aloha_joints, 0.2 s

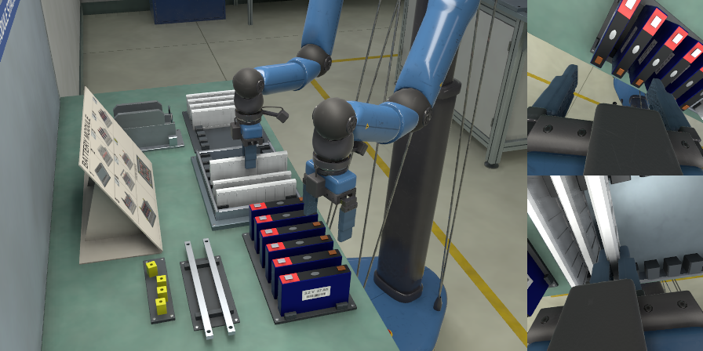R joints -21 11 94 0 -104 41, 474 -68 91, 0 0 -100, -35 -94 0, 14. L joints 16 29 85 0 -115 -16, 574 360 198, 0 0 -100, 0 -100 0, 94. Torso joints 832. Base. Camera 1218 1067 895, -48 -70 -53, -82 57 0
[0.283, 0.511, 1.487, 0.000, -1.999, -0.283, 1.00, -0.359, 0.186, 1.633, -0.002, -1.819, 0.713, 0.15, 0.832, 0.000, 0.000, 0.000]

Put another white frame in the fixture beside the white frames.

[0.284, 0.511, 1.487, 0.000, -1.999, -0.284, 1.00, -0.357, 0.189, 1.632, -0.003, -1.820, 0.711, 0.07, 0.832, 0.000, 0.000, 0.000]
